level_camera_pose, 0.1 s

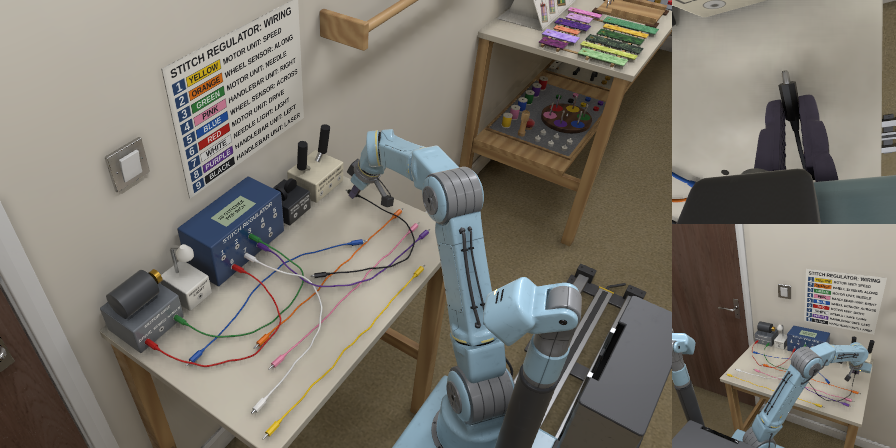R 40 1048 1272, -32 91 24, 59 0 80, 12. Base. Camera 1939, 0 67 74, 100 1 0
R510762568468591524559500580012 B500500500

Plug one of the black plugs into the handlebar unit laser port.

R505763572468591525560500580000
